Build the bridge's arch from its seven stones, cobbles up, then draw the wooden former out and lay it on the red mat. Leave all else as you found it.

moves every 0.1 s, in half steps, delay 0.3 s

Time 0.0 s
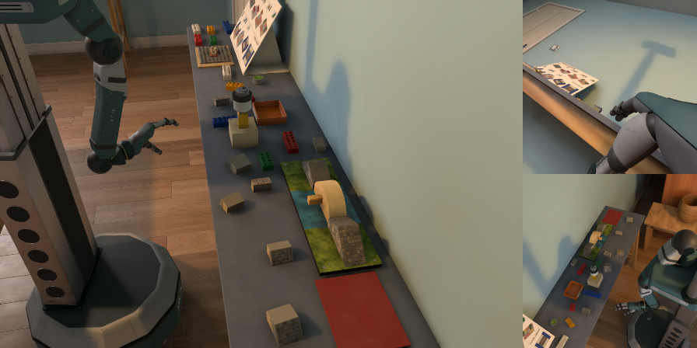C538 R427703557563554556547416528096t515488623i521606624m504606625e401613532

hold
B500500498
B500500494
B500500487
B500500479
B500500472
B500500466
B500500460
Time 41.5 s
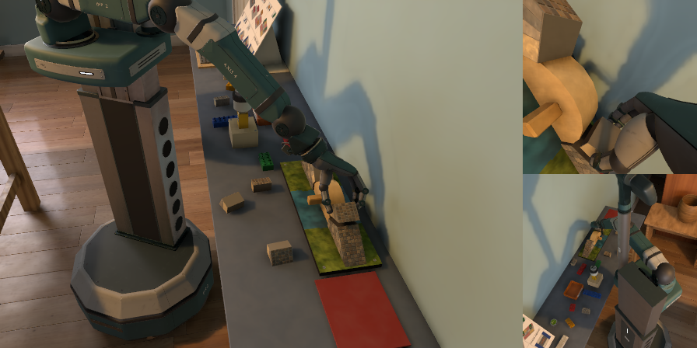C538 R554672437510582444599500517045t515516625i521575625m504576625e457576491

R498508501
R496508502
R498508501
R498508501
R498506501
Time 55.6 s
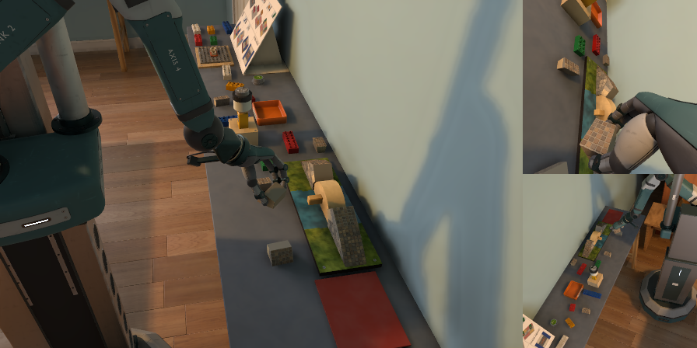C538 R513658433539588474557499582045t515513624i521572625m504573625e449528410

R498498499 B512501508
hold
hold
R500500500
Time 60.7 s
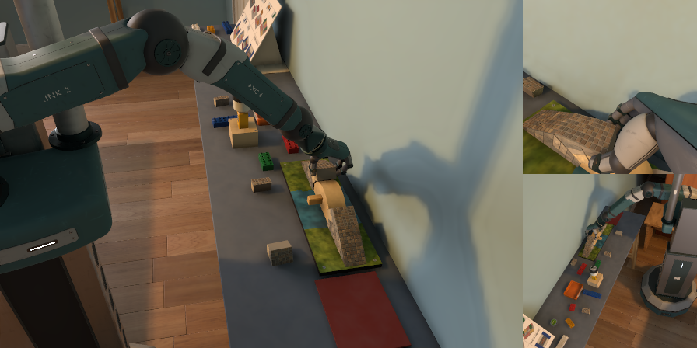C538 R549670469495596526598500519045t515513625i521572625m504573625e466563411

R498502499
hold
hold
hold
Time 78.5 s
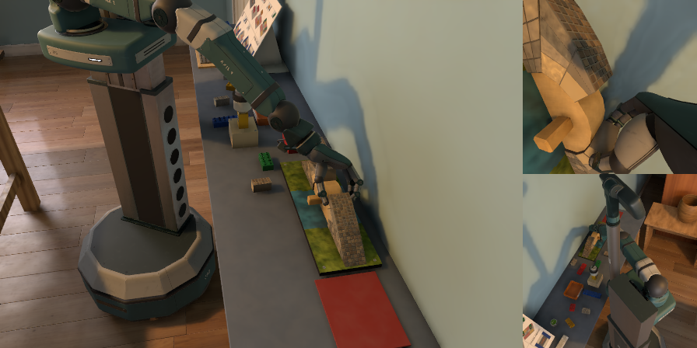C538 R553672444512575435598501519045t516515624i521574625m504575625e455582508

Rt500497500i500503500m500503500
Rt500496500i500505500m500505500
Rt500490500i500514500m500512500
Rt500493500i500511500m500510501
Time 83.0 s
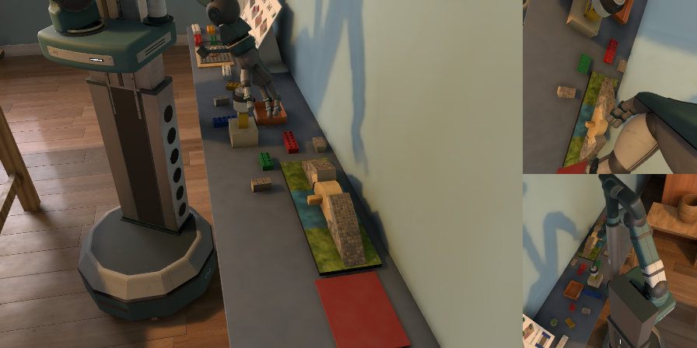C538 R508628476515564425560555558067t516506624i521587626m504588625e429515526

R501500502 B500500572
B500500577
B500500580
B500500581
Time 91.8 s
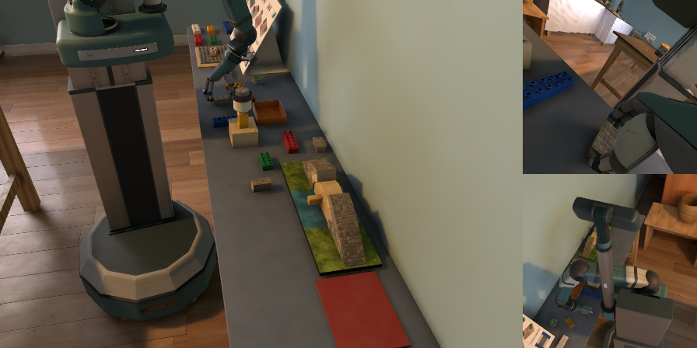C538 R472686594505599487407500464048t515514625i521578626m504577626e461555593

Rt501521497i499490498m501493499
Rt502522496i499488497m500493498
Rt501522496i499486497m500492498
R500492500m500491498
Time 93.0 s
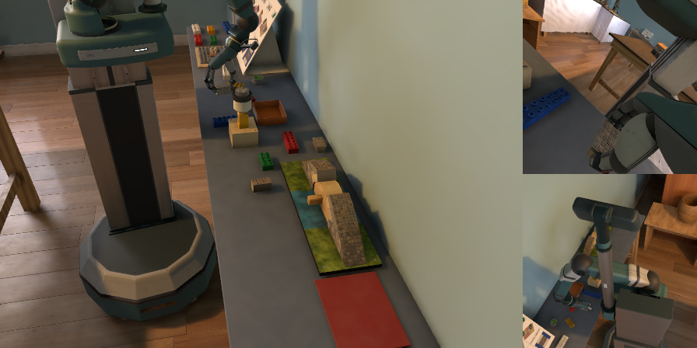C538 R474672592507599487405502468045t515516625i521575625m504575625e458545590

R534446487496528479500
R531456490496528479500
R532462493496528479500
R532468495496528479500
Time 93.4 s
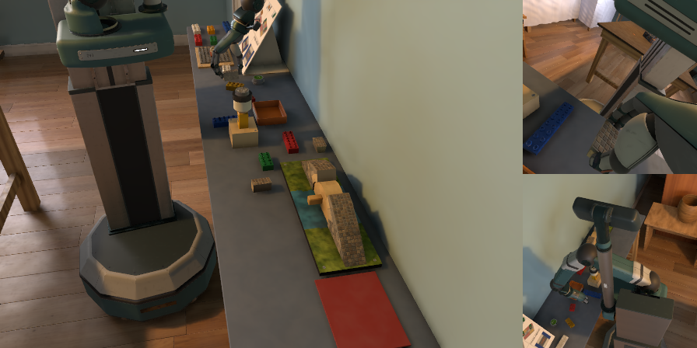C538 R482657588517597483402514485045t515516625i521575625m504575625e454532583

R532470495496528479500
R531474497498528479500
R531474497499528477500
R529476498501530478500
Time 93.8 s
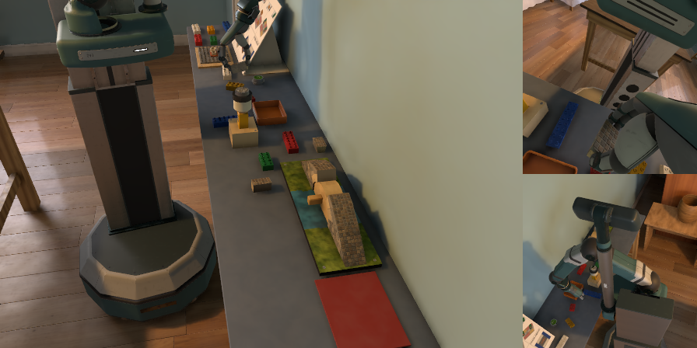C538 R489649587527593476404529505045t515516625i521575625m504575625e451526578

R529476500501530478500
R530478502500528480500
R530478502502528480500
R531478500502530480500
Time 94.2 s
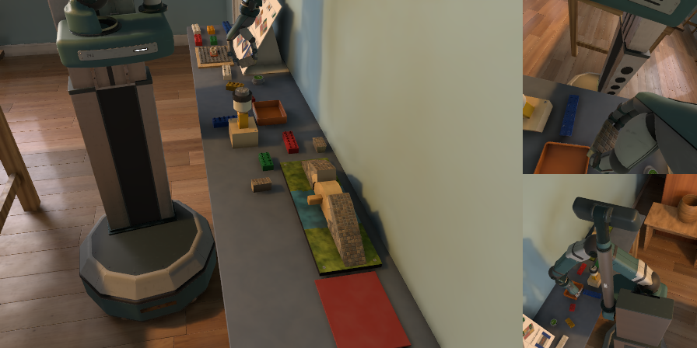C538 R496644586535588469413543524045t515516625i521575625m504575625e448522575

R531478500505530478500
R530480504505528478500
R527480506506528481500
R529480506506530481500
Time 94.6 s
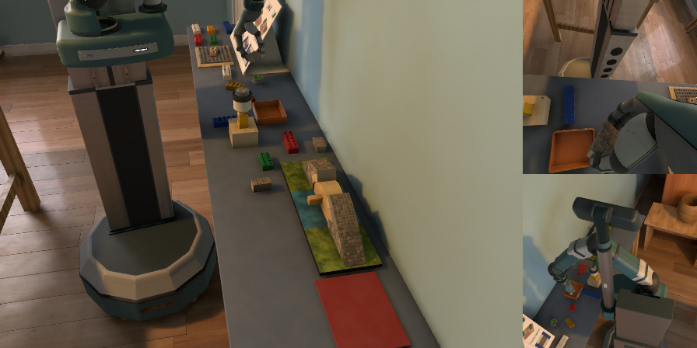C538 R502639586540584462427554542045t515516625i521575625m504575625e446519573

R529480506508530481500
R529480506508528481500
R529478508510528482500
R527480508510526482500
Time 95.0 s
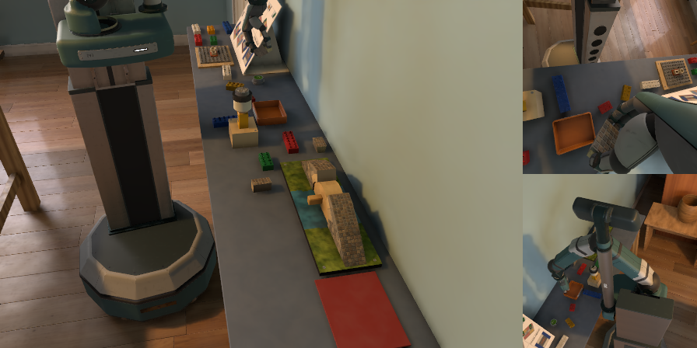C538 R509635587543579457446561558045t515516625i521575625m504575625e444516571

R521482507509522486500
R515486505506518489500
R511490504506512493500
R506496501503506495500
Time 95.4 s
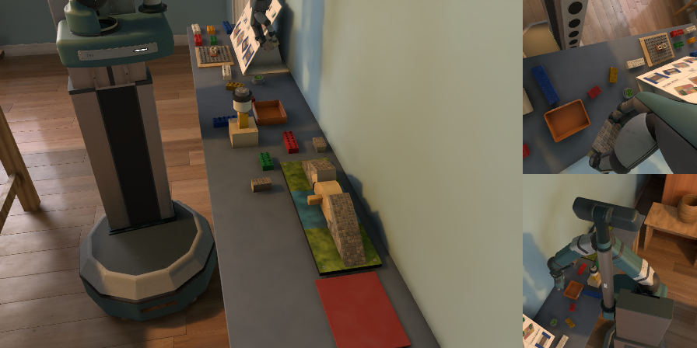C538 R515631588544577454466562571045t515516625i521575625m504575625e442515570

R502498500
hold
hold
hold
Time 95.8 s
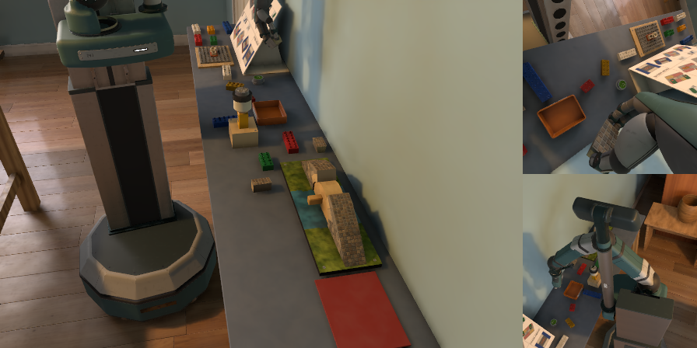C538 R517629589544576453474561575045t515516625i521575625m504575625e441514570

B503500498
B511500492
B522500482
B534499472
R502500492t500521496i500487498 B545498462
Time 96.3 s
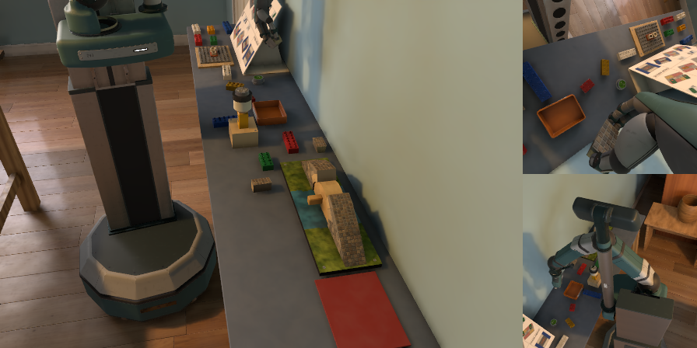C538 R517629589544576453475561575045t515516625i521575625m504575625e441514569

B555498456
B562497452
B566497447
B569496445
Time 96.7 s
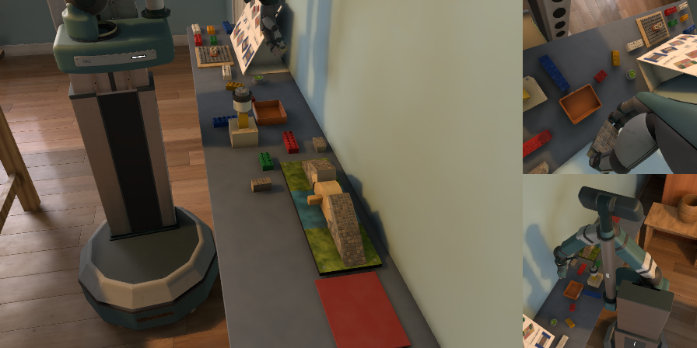C538 R522629567541576450480561577045t515516625i521575625m504575625e445514553

R498498500500502500500 B570497445
B568497447
R498498500500500500500 B563497449
B557497453
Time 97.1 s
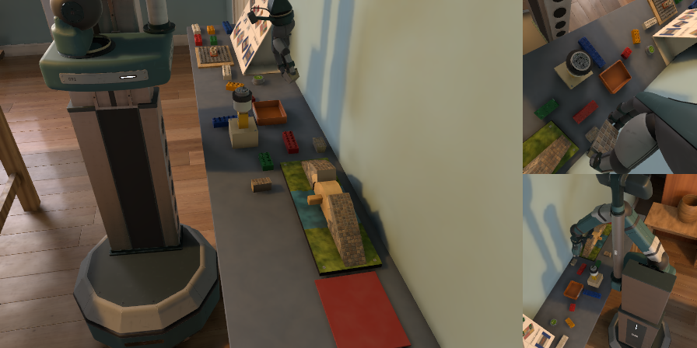C538 R527630520533576444492561579045t514516625i521575626m504575625e449514519

B549498461
B539499471
B527499480
B515499488
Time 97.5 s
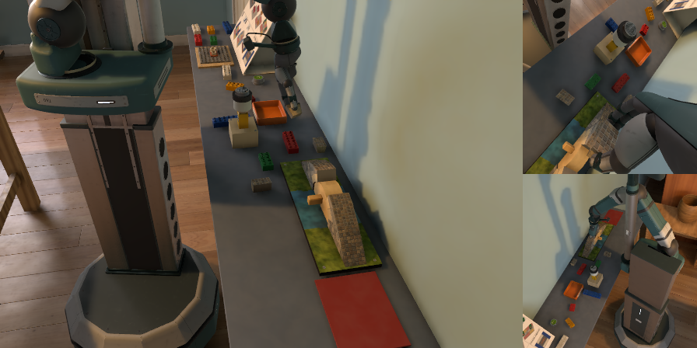C538 R525629474524576440504561579045t514516625i521575626m504575625e447514484

R501500504
R501500504
hold
hold
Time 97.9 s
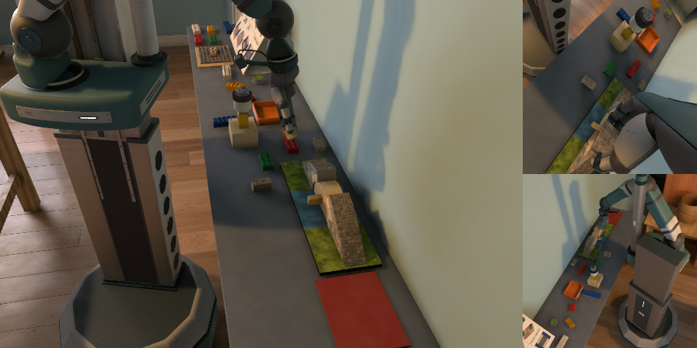C538 R522629454520576439509561579045t514516625i521575626m504575625e445514469

hold
R502502500502504498500 B500500500
R506504501501510496500
R510506500503518495500
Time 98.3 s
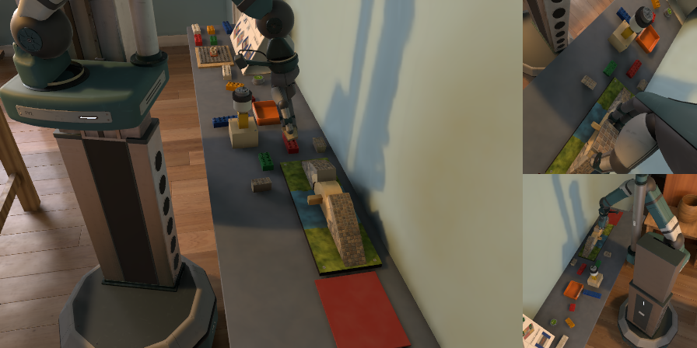C538 R522629454520576439509561579045t514516625i521575626m504575625e445514469

R512508499506524492500
R516510500506530488500t502521496
R518512500508532488500
R520514499508532488500
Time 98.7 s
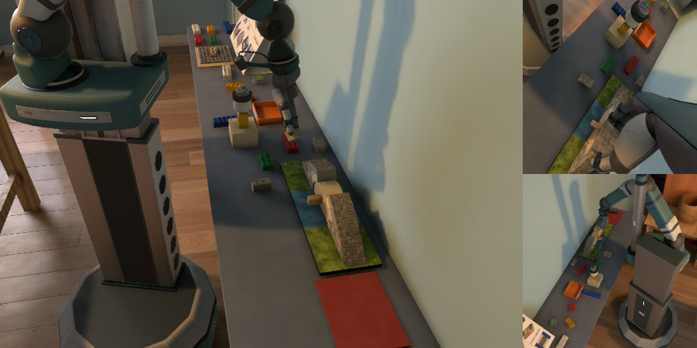C538 R523630454517577438515560579045t514516625i521575626m504575625e446514469

R520514499509532488500
R519512502509532488500
R519512504509532488500
R521514503511530487500
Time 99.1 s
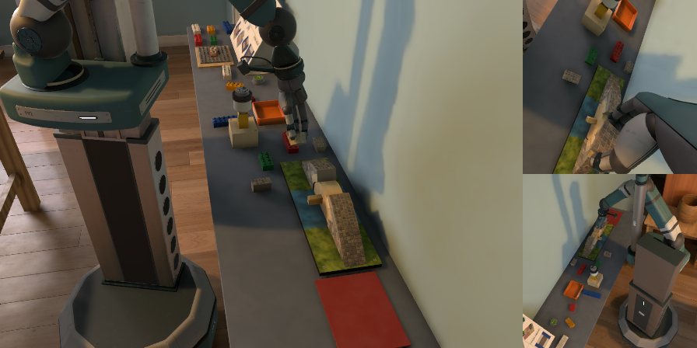C538 R527633454510579440537554576045t515516625i521575626m504575625e448516468

R521514501511530487500
R521514501511530487500
R523514503513530487500
R524514505513530487500
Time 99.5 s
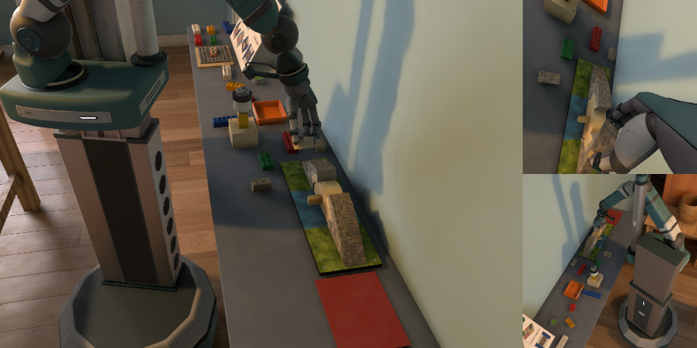C538 R531636454503583444558544569045t515516625i521575626m504575625e451518468

R524516505514530489500
R524518505514530489500
R526518504515530486500
R526520504515530486500
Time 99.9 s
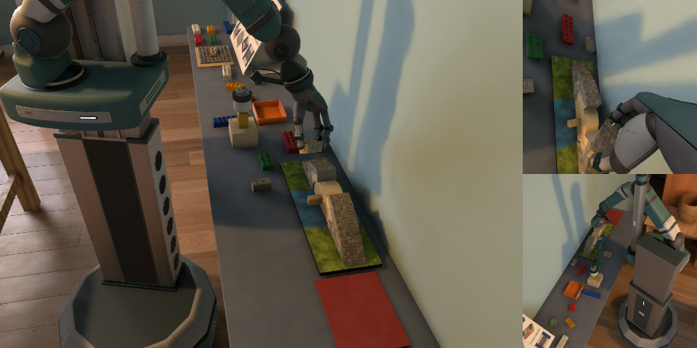C538 R535639455499587451575532557045t515516625i521575626m504575625e453521467

R528520504515528486500
R528526506515528486500
R528530508517528486500
R528540508518526488500
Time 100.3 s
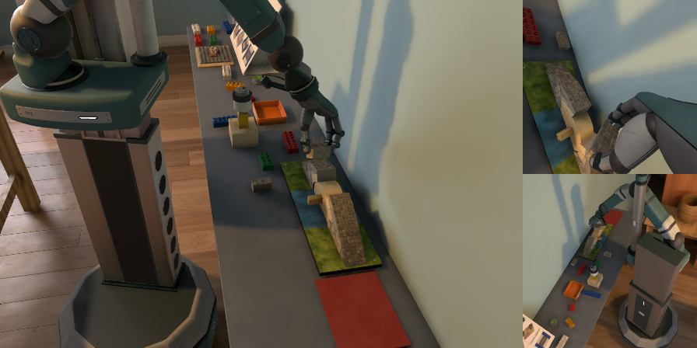C538 R540643456498592462588520542045t515516625i521575626m504575625e456525467

R527546510516522488500
R521552512512516491500
R513552513509510494500
R507546511
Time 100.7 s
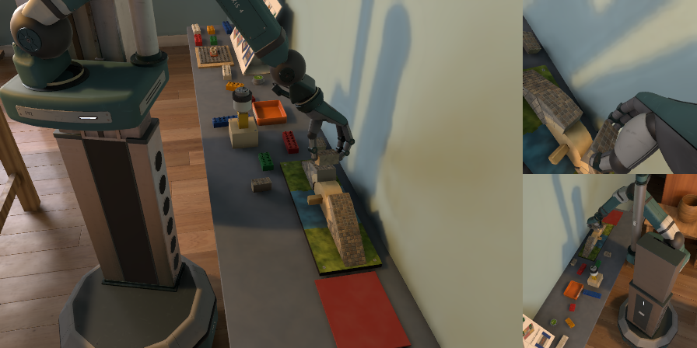C538 R546650458499596474596508526045t515516625i521575626m504575625e461531466

R500536510
R497526507502500498500
R497516505
hold
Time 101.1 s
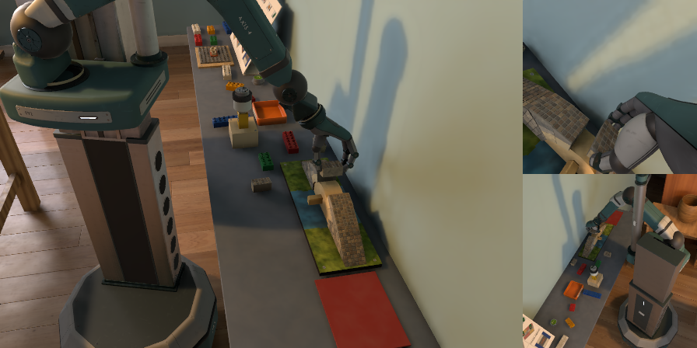C538 R550661460501598480598502518045t515516625i521575626m504575625e466539467

R500500500
R500500500
hold
hold
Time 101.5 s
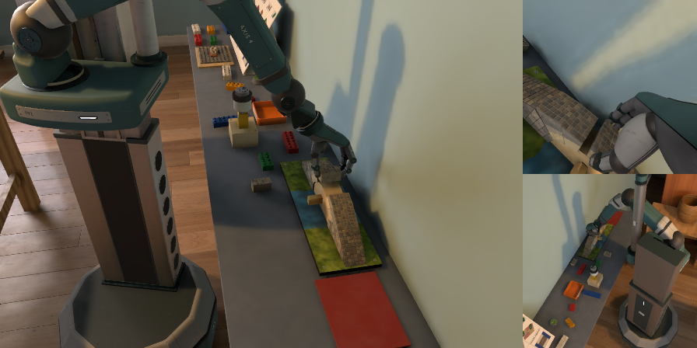C538 R550664461502598481598501518045t515516625i521575626m504575625e468541467

R500500500
R500502502
R498506502
R499508504
R499510504502500500500
R501510506
R499508504
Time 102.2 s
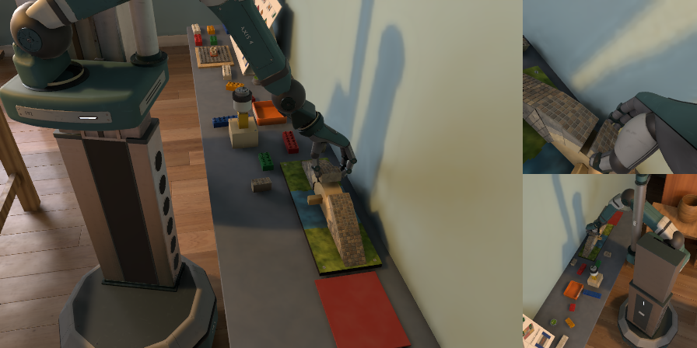C538 R550665462502598481598501518045t515516625i521575626m504575625e468542467

R499506504502502498500
R499504504
R498504502
R498504502
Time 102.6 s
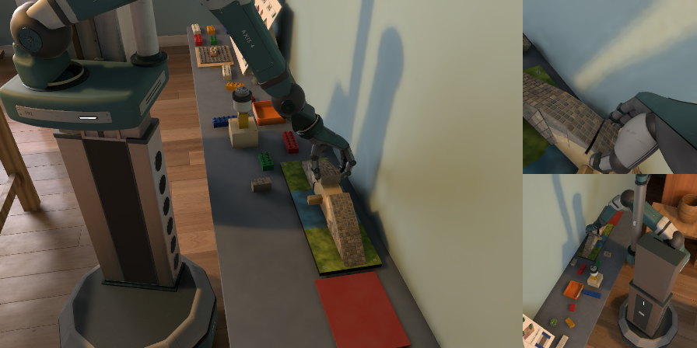C538 R550667463502598481598501517045t515516625i521575626m504575625e469543467

hold
hold
Rt502516497i500490498m500494498
Rt501505500i500497500m500498500
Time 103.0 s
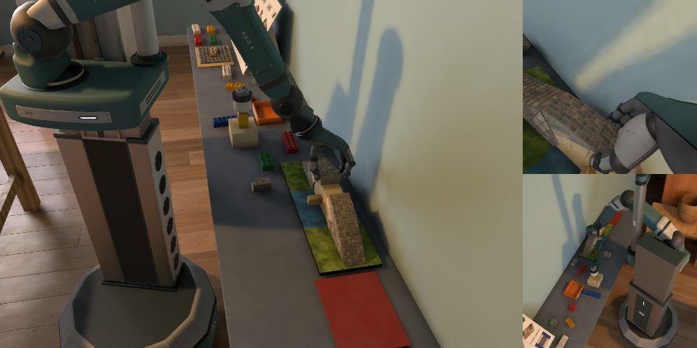C538 R550668463503598482599500517045t515516625i521575626m504575625e469544468

Rt500499500i500501500m500501500
Rt500497500i500503500m500503500
Rt500495500i500505500m500505500
Rt501489500i500513500m500512500
Rt501492500i500510500m500510500
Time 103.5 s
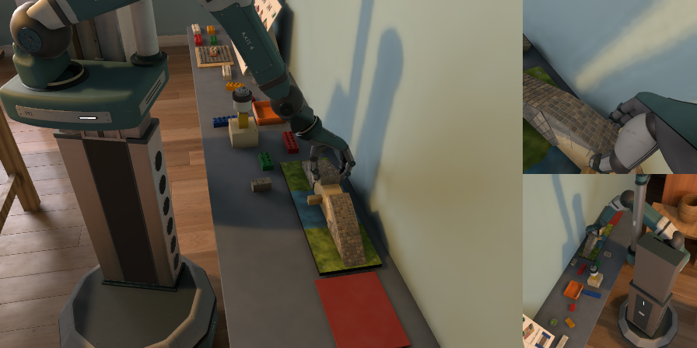C538 R550668463503598482599500517048t514514625i521576626m503577626e469544468

Rt501496500m501506500
R500498500
R500490500t500501500i500499500
R498480500
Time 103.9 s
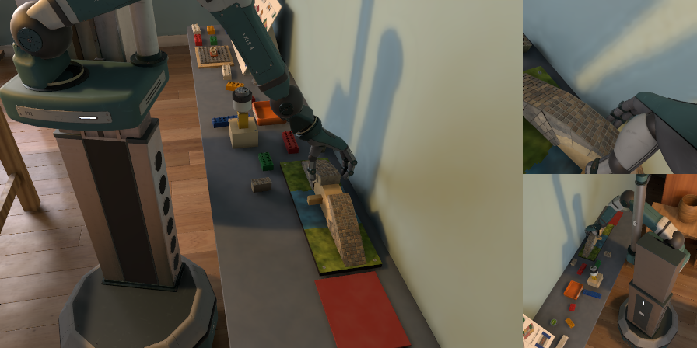C538 R550669463503598482599500517068t515505625i521588626m503588626e469544468

R495464503500500500500
R489452505
R484452504
R482460504
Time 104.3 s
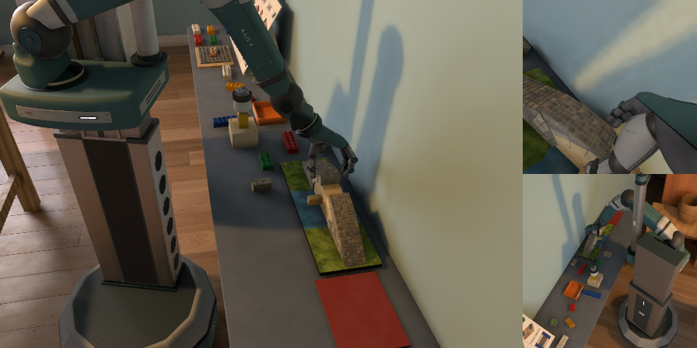C538 R549666463503598482599500517067t515506625i521587626m504588626e469543468

R482472504
R486484503
R494492501
R498498500
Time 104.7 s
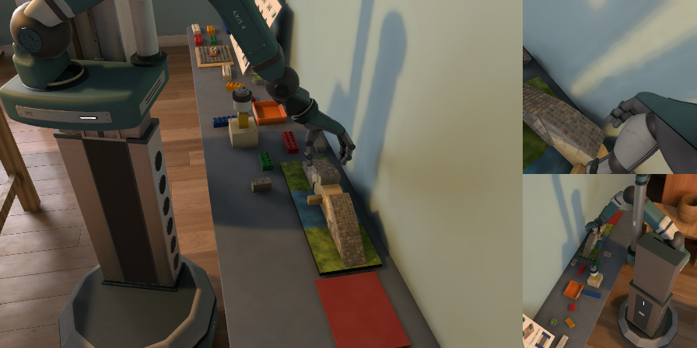C538 R546657464504598482599499517067t515506625i521587626m504588626e464535468

hold
hold
R486498503500500500500
R471498509
R450498515500498500500
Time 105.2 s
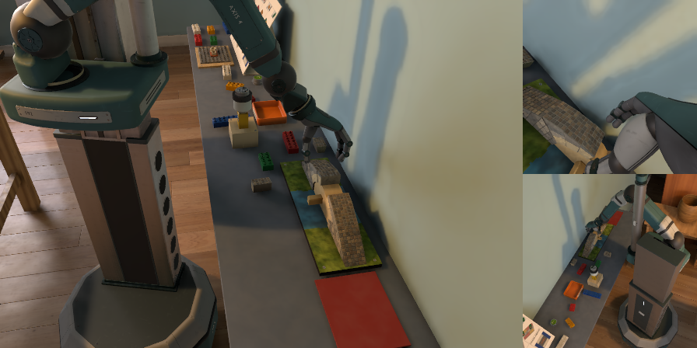C538 R545655465503598482599500517067t515506625i521587626m504588626e463533469

R433500521
R419506525502498502500
R414516526502498502500
R414526526
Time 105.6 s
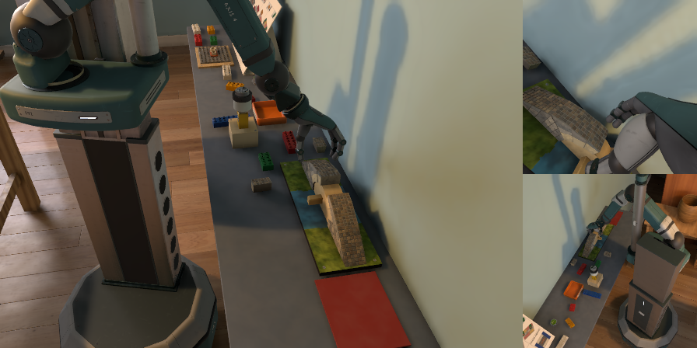C538 R540655466503598483598500517067t515506625i521587626m504588626e461530469

R418538527502496502500
R426550527
R436562525502496502500
R451570519
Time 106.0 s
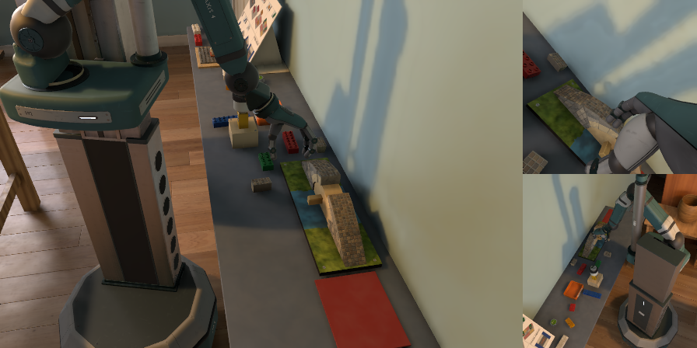C538 R523658471504599484598499519067t515506625i521587626m504588626e457525471

R468570513
R481564506
R491556504
R497546503
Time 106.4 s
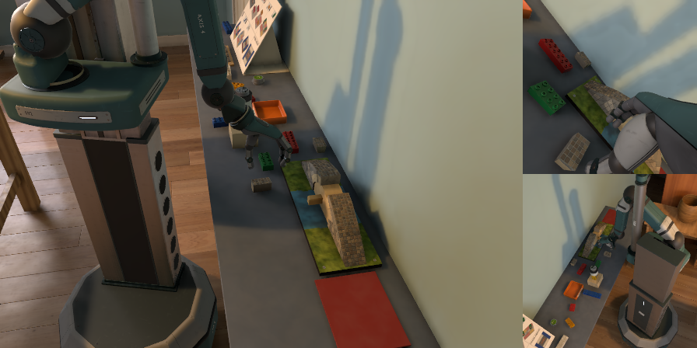C538 R509670476503599485598500521067t515506625i521587626m504588626e462531474

R498536500
R500524500
R498516500
R498508500
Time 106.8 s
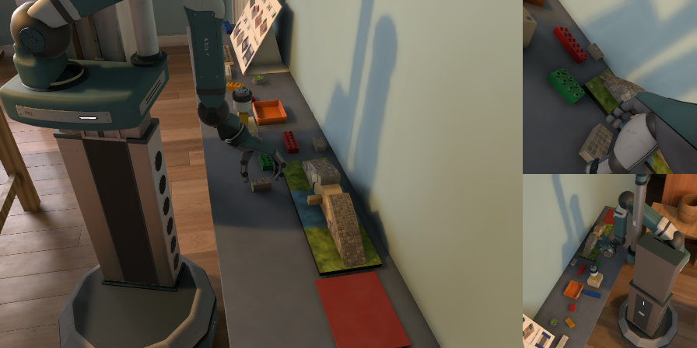C538 R507682477503599485598500521067t515506625i521587626m504588626e468542475

hold
hold
Rt500504500i500497500m500495500
hold
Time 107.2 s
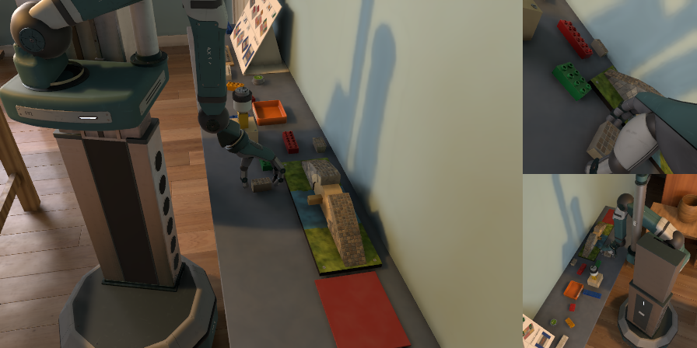C538 R507686477503599485598500521067t515506625i521587626m504588626e470545475

Rt500504500m500495500
Rt500504500i500497500m500495500
R500500500t500504500i500496500m500495500
Rt500504500m500494500
Rt500504500i500496500m500494500
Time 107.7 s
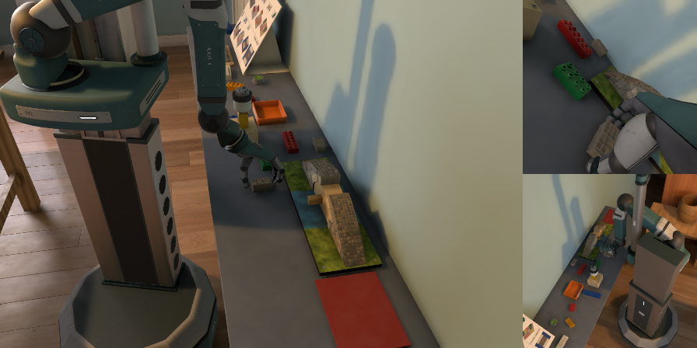C538 R507686477503599485598500521060t515509625i521585626m504583626e470545475

Rt500504500i500495500m500494500
Rt500504500i500495500m500499500
Rt500499499i500494499
Ri500493499
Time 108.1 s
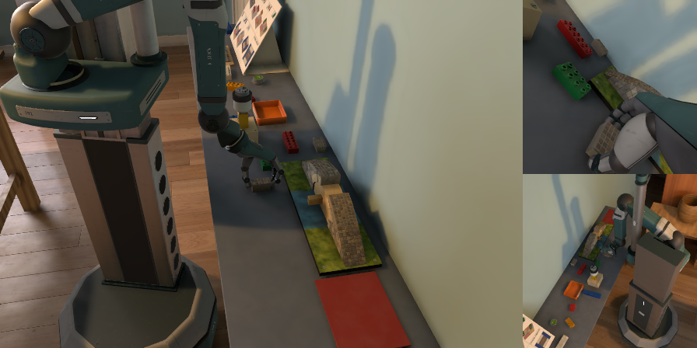C538 R507686477503599485598500521050t516514625i521581626m504577626e470545475

Rt500507499i500495499m500495499
Rt501517498i500493499m500493498
Rt501524497i500489498m500492498
hold
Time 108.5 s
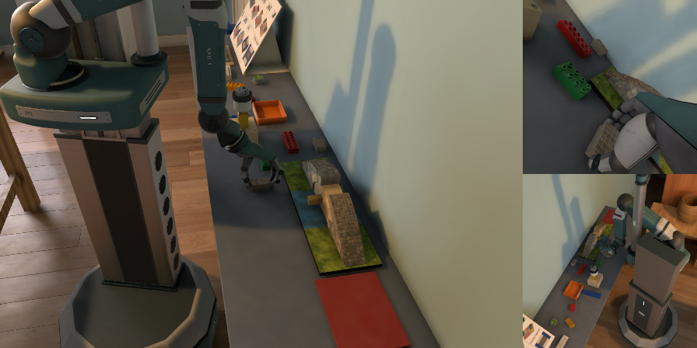C538 R507686477503599485598500521048t515512624i521575625m504576626e470545475

R500498500i499487498m500492498
R500490500
R500478500
R500460500
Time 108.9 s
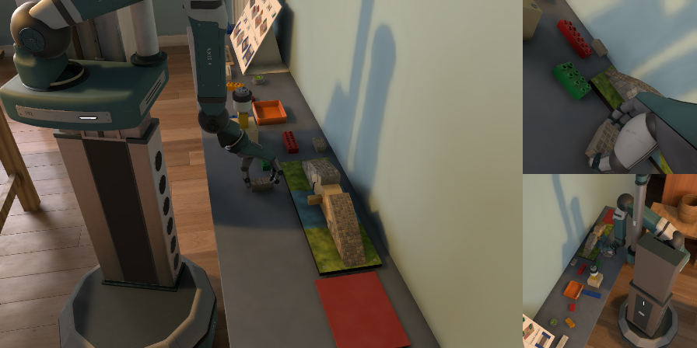C538 R507686477503599485598500521045t516515624i521575625m504575626e470545475

R500446500
R500434498
R499430496
R501428496
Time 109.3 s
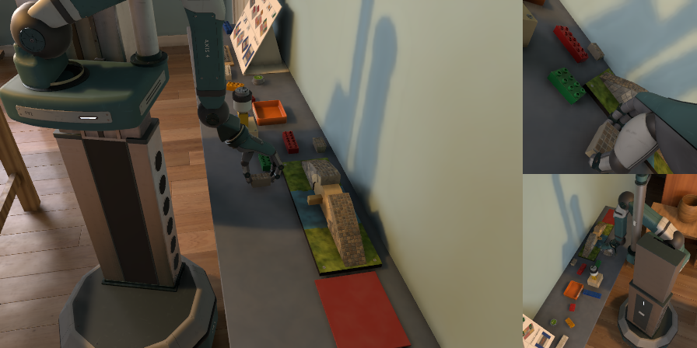C538 R507680477503599485598500521045t515515624i521574626m504575626e468541474

R501430494
R500438492498500500500
R500450492
R500466492
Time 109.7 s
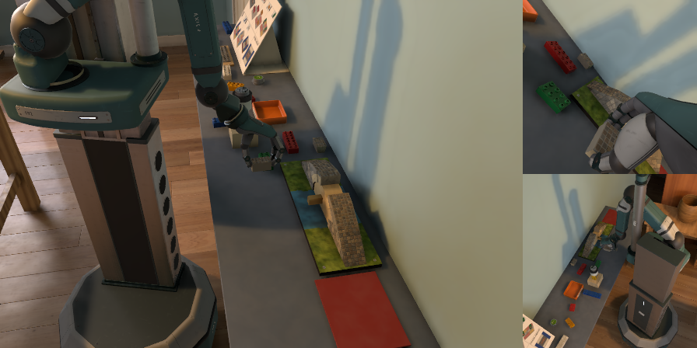C538 R507666476503599485598500521045t515515624i521574626m504575626e460529474

R501478496
R500490498
hold
hold
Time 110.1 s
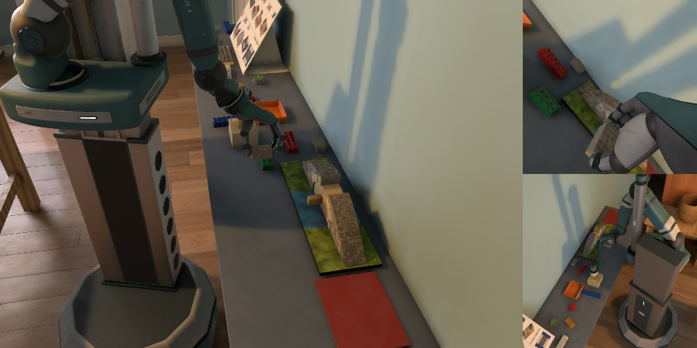C538 R507657475503599484598500521045t515515624i521574626m504575626e453520473

hold
B502500502
R500498500 B507500510
B515500521
B523501532
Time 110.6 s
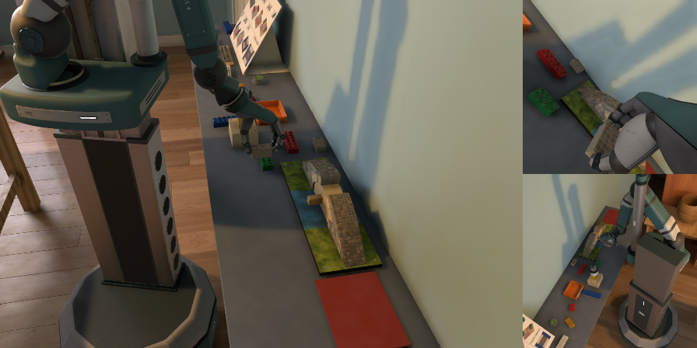C538 R507656475503599484598500521045t515515624i521574626m504575626e452519473

B531501543
R500500500 B538502552
B544502560
B549503568
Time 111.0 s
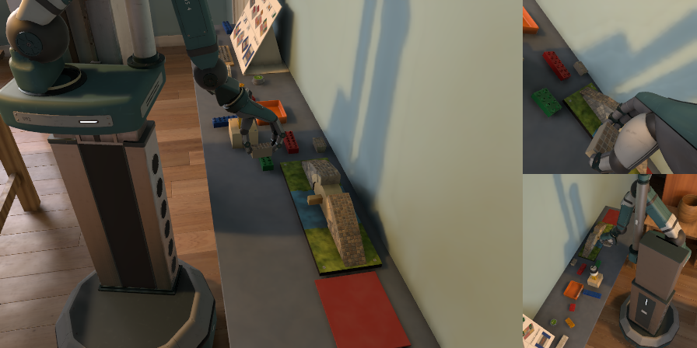C538 R507656475504599484596500528045t515515624i521574626m504575626e452519471

B554504574
R500500502 B558504579
B560504581
B561505583
